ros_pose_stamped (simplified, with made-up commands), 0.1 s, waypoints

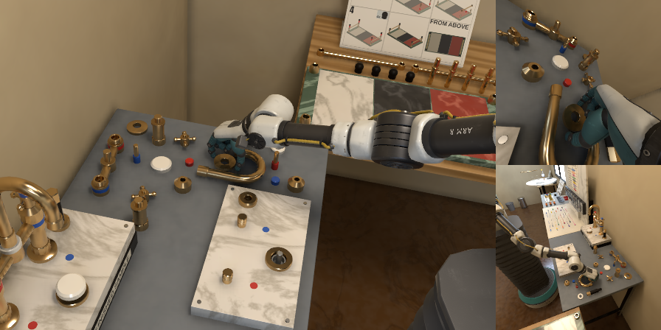R 399 -687 15, 3 -1 -100, 79 -61 3, 40, tips 15 9 124, 15 83 125, 6 43 74, -10 40 66, -22 39 59. Base. Camera 504 299 938, -12 -72 -69, -99 9 8
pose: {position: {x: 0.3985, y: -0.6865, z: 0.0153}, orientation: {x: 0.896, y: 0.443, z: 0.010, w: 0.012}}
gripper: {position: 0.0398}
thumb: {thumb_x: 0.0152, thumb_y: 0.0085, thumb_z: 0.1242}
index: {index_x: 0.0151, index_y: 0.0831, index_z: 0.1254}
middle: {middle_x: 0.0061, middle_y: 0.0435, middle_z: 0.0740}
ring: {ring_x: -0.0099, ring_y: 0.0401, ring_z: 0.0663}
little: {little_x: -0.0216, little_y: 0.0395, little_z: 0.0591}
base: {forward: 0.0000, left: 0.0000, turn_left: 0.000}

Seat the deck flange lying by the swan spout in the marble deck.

pose: {position: {x: 0.3984, y: -0.6868, z: 0.0145}, orientation: {x: 0.896, y: 0.443, z: 0.010, w: 0.013}}
gripper: {position: 0.0175}
thumb: {thumb_x: 0.0152, thumb_y: 0.0150, thumb_z: 0.1243}
index: {index_x: 0.0150, index_y: 0.0751, index_z: 0.1253}
middle: {middle_x: 0.0056, middle_y: 0.0435, middle_z: 0.0740}
ring: {ring_x: -0.0099, ring_y: 0.0401, ring_z: 0.0653}
little: {little_x: -0.0205, little_y: 0.0389, little_z: 0.0596}
base: {forward: -0.0003, left: 0.0008, turn_left: 0.001}
